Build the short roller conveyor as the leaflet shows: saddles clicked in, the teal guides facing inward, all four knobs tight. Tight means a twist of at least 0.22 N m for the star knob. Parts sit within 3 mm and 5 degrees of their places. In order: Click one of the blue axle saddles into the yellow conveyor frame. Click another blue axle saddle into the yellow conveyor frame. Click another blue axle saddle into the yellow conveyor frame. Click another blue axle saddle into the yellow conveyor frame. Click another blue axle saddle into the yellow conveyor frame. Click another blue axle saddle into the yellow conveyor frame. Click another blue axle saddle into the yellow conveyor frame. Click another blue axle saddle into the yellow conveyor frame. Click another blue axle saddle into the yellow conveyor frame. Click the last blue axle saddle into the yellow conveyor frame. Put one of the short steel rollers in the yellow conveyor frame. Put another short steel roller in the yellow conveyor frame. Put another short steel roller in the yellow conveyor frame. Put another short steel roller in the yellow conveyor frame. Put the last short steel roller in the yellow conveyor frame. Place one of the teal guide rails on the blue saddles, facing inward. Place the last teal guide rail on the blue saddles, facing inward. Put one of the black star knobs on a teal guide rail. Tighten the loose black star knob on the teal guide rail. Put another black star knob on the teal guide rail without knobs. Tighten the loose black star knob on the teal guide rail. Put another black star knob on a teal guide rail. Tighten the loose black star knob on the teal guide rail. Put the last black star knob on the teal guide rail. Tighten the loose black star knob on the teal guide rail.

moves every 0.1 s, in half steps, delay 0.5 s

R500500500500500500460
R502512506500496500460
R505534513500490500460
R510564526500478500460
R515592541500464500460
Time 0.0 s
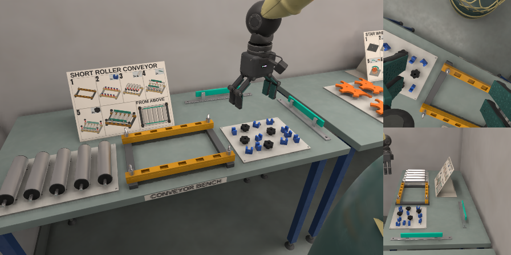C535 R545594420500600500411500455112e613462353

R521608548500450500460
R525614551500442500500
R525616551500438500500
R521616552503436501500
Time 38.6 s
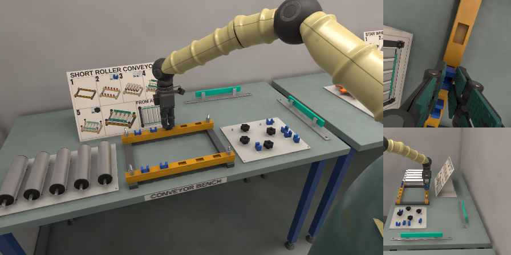C535 R474649475500600500527500404015e566538420

hold
R498506501
R498502501499500498514
R498500501500500500512
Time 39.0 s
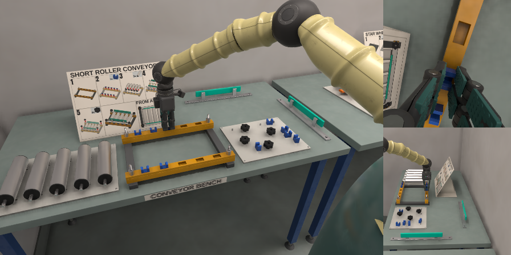C535 R474651475500600500527500404015e566539420

hold
hold
R499492498
R499474498
R506450500500500500503
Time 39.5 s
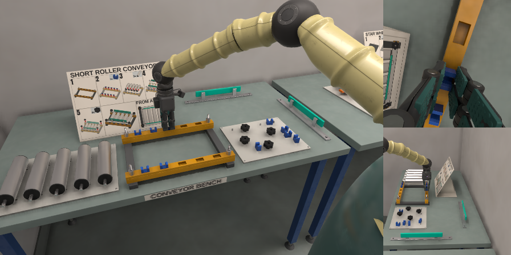C535 R473651475500600500527500404028e565539420

R539436507500502500500
R578440514500504500500
R607462519500506500500e587446511
R619488518499508498500e595458515
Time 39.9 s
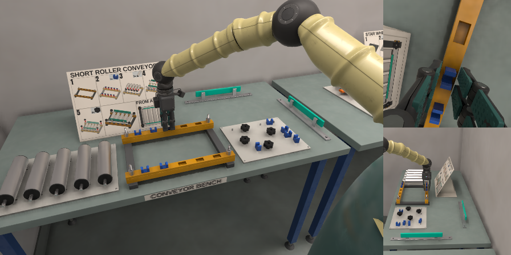C535 R473649475500600500527500404027e566538419

R625500521499508498500
R627500522499508498500
R628498520498510501500
R631498521498510501500
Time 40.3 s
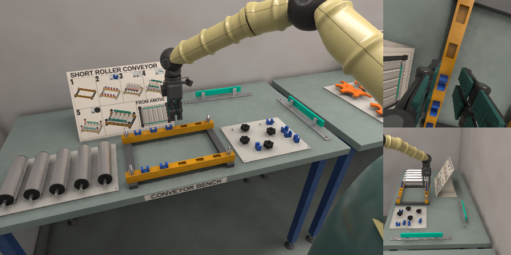C535 R488637478500600501524501403030e579526420

R629498521499510498500
R627498522499510498500e593484498
R627496522499510498500e595488498
R631498521499510498500e592488494
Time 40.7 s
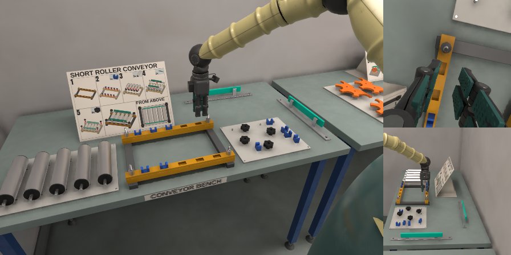C535 R515637483500600501517501402030e599518422

R626498520499510498500e588490490
R621500518499508498500
R622502520499508498500
R620508520500508500500
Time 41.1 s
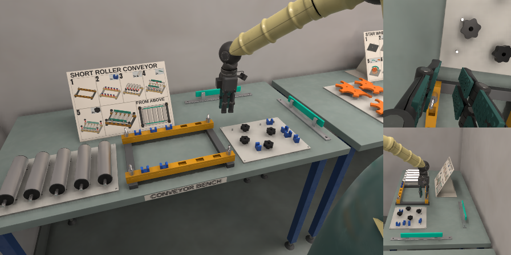C535 R543637488500600500510500400030e620514422

R604534518500506500500
R577558513499504498500
R543564506e514530516
R515550501501502497500e504524516
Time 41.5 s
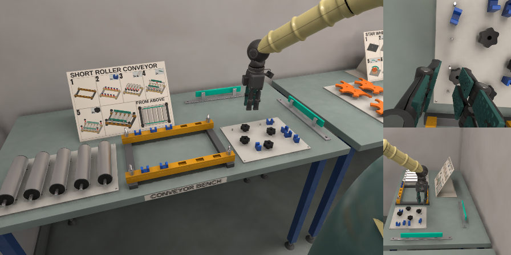C535 R570637493500600500503500400030e639513420

R501526497e497512510
Re496502501
hold
hold
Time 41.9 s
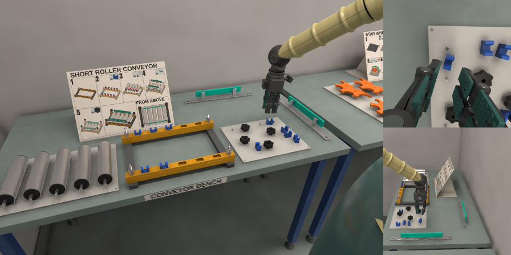C535 R588647497500600499500499400030e649518422

hold
hold
hold
hold
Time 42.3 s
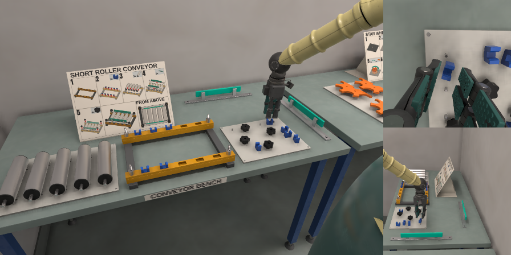C535 R588651497500600500499500400030e649520423

hold
R499510498
R501522497
R501530497
R499530498
R499522498
R499512498501500502470
hold
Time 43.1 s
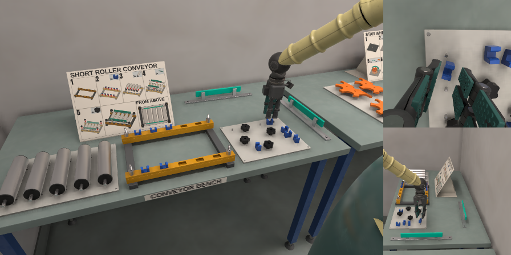C535 R588652496500600500499500400030e648521424

R500500500
hold
R497496499
R497474497
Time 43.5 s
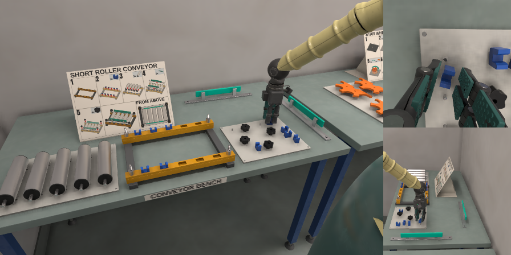C535 R588658496500600500499500400030e647523425

R494450494500498500500
R470432477
R442430457499496498500
R414448440499494498500
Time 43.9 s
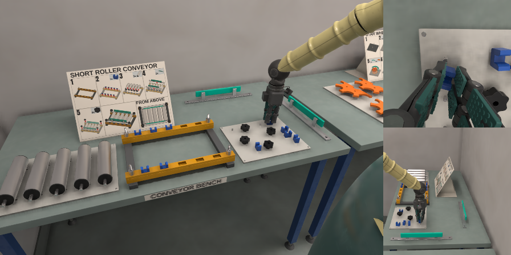C535 R588658496500600500499500400015e647523425

R398472429500492500500e447466487
R396490425498492501500e442474491
R398498424498492501500e436478493
R396502423498490501500e430482494
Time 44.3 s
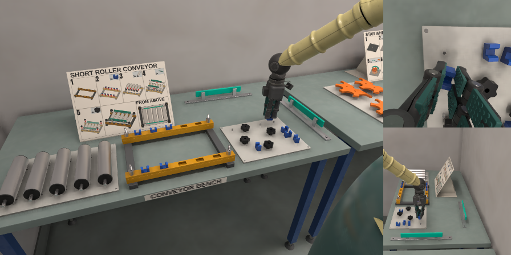C535 R584648493499600501500501400015e646514420

R392502424500490500500e424484491
R391502422500490500500
R392502420498490501500
R395500421499490503500
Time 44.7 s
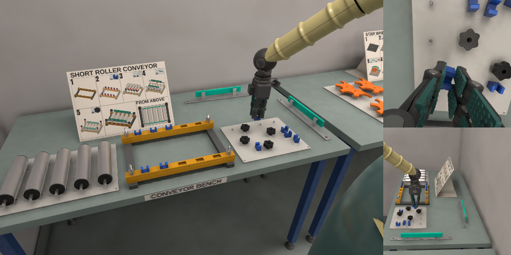C535 R563642477500600500506500400015e632507417

R396496425501490502500
R396496425500490500500e424496483
R393500422498492501500
R392504420499492503500
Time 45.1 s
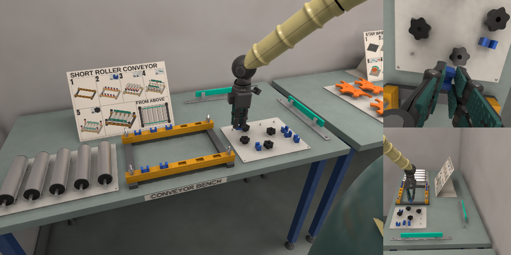C535 R540643460501600500514500401015e614504414

R395504421501492502500
R401506425500494500500
R411510436498496501500
R438518457e450518492
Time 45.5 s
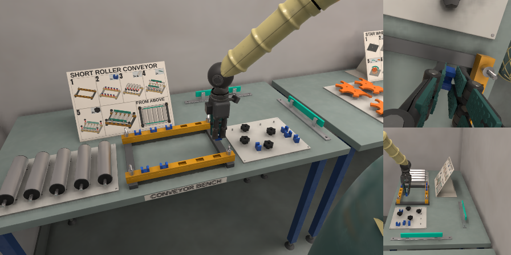C535 R518642443501600500521500402015e596502409

R465522474e470516500
R488514490
hold
hold
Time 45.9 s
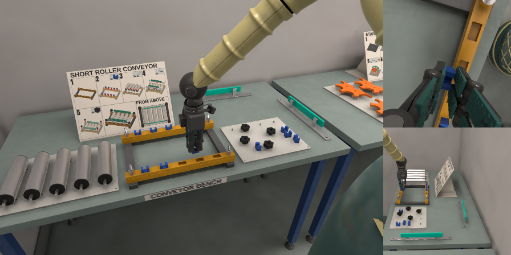C535 R496644426501600500526500403015e578503403

hold
R500500500
hold
hold
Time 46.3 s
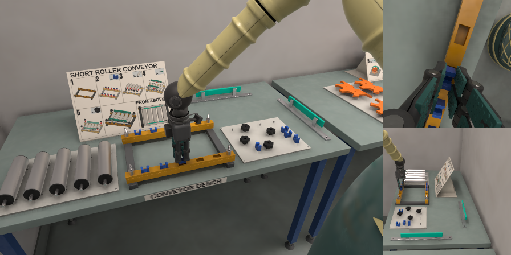C535 R489647421500600500526500404015e574506403

R502500499
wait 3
R499500496502498499500
R498502494
R500508494
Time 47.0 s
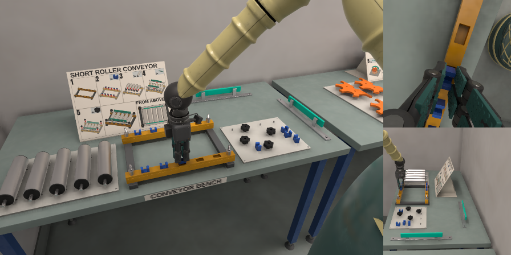C535 R489647421500600500526500404015e574506403

R501516497
R500520500
R501520497
R501512497
R501510497
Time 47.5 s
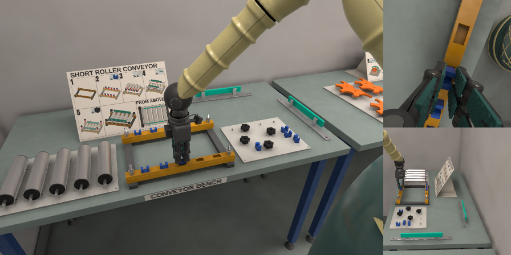C535 R489648420500600501527500404015e572505402

hold
hold
R499504498
R499500498498500501514
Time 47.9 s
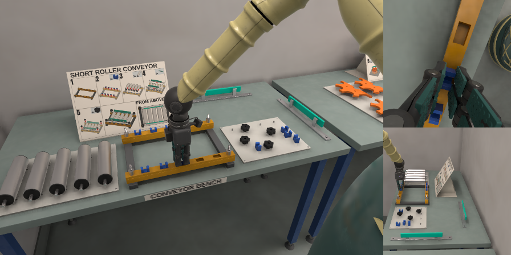C535 R489650420500600501527501404015e571506402

R499498498498500501512
hold
hold
R500496500
R505474502499498498500
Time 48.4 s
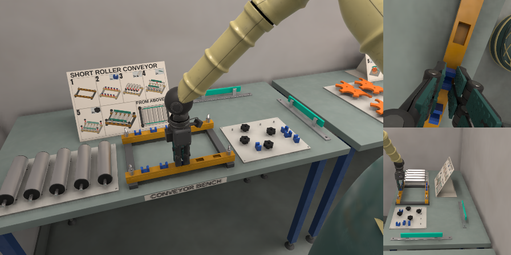C535 R489650420500600501527501404015e572506402

R517450505499494498503
R550440516500486500500
R587448528500478500500
R614466538500472500500e622478526
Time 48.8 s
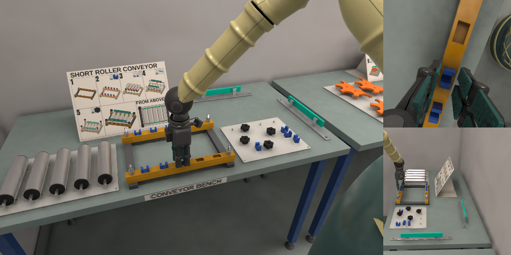C535 R489650419499600500527500404027e572506402

R625484540500466500500
R628496541499462498500
R625500540499460498500
R628500541499456498500e634516524
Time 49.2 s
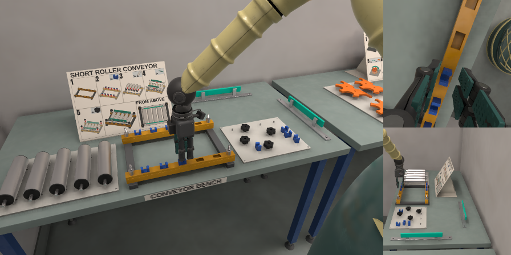C535 R497640422500600500534500406030e586500403

R628498543499454498500e639522520
R631498544499454498500e641526513
R629498545501454497500e642530504
R632502542501454497500e640534494
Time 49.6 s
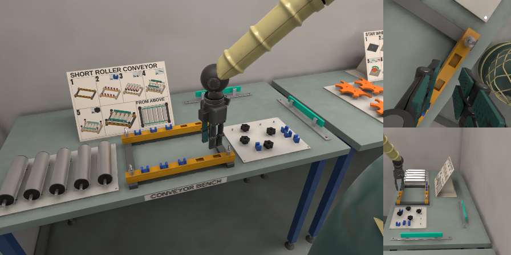C535 R523637432499600500557501418030e613499410

R634504541500456500500e638538486
R631502540499458498500e633542480
R626500542501458497500e623546477
R622506543501462497500e614548474
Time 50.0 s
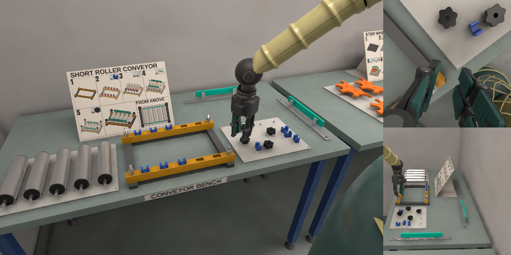C535 R551636441499600500582501442030e645505413

R618518544501466497500e601550474
R605542538499472498500e577554485
R586562531499478498500e554552495
R549562518501486497500e524538506
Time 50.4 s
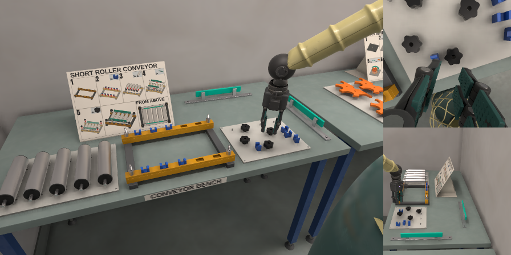C535 R579637451499600500596501472030e675514410

R519550506
R504526499501498497500
R499508498
hold
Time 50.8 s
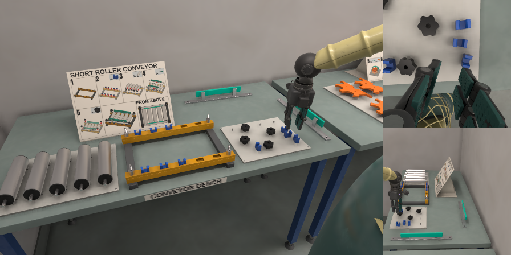C535 R603643460499600500600501495030e694526407

hold
R501510504
R502520506500498500500
R503526503
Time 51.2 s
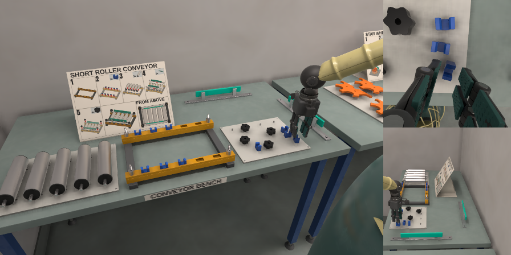C535 R608652461500600500600500500030e694529408

R503524501
R500516500
R500508500502500499470
hold
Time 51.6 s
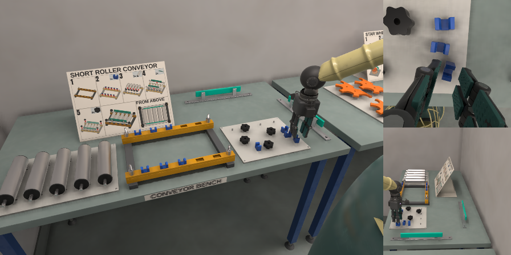C535 R608654462500600500600500500030e693530409

hold
hold
R499496498
R497474499
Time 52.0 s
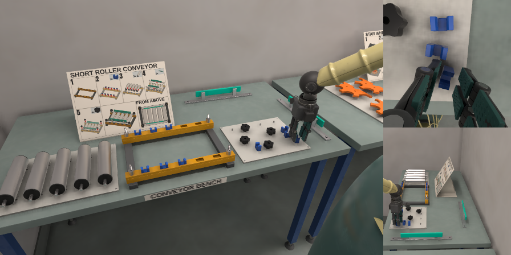C535 R608658462500600500600500501030e692531411

R493446498500502500500e513486483
R475418501500512500500e500470481
R451406505500522500500e471450489
R413420512497528499500e430444513
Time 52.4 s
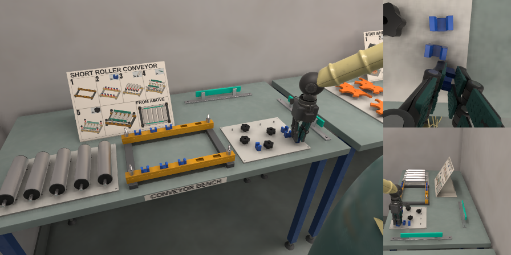C535 R609658462500600501600500501015e692531410

R383446519497532499500e396450536
R370474522500538500500e377458542
R370490522501542502500e373470542
R370498522501544502500e369478539
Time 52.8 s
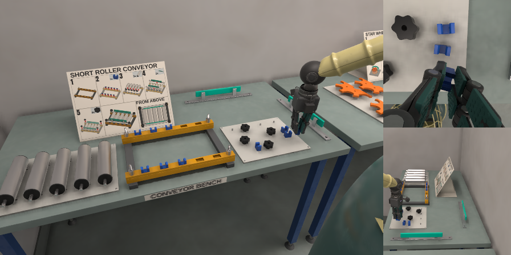C535 R603643463499600501600501492015e691524407

R368498522503546501500e367484533
R363500522503548501500
R363500520501548502500
R364500519501546502500
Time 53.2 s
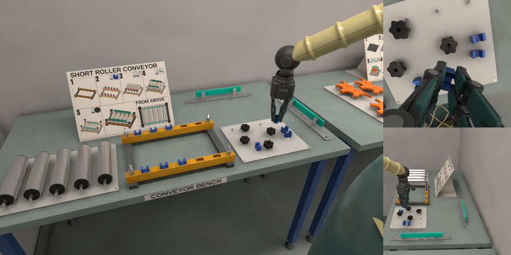C535 R577635467501600500594499465015e665515415

R368502522503546501500
R368500524503546501500e376518509
R367500527501544502500
R368504529501540502500
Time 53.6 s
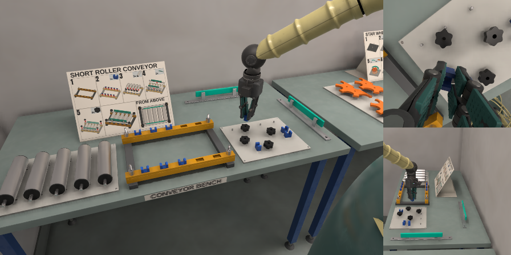C535 R548635471501600500576499435015e635512420

R368510529503536501500
R381524524503530501500
R402540518503522501500
R443546512503514501500
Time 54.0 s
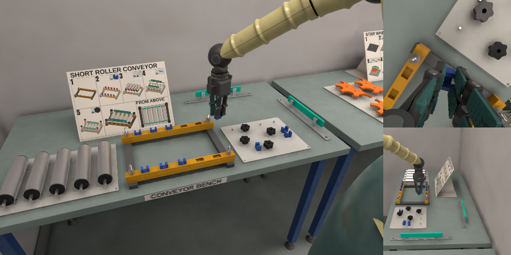C535 R519635475501600499550499414015e606516422

R477540508
R498522505
hold
hold
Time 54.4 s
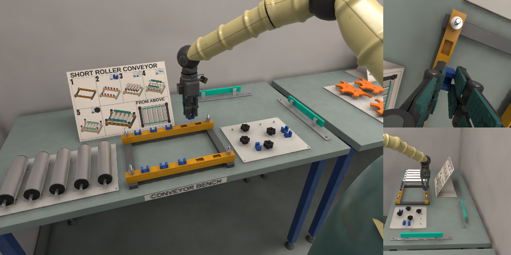C535 R493640479501600499530499405015e582527421

hold
R500506500
R499512498
R499518498
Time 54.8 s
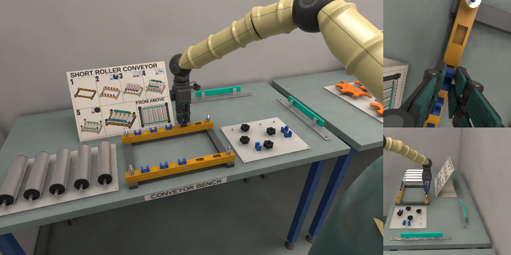C535 R490646480500600500527500404015e578531422

R499518498501502502500e505510507
R502520499
R502522499
R500514500
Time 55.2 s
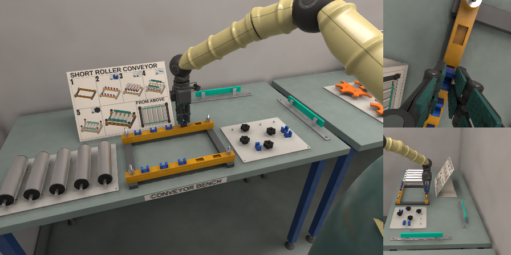C535 R490647480500600500527500404015e577531422

R500512500
hold
hold
R500506500
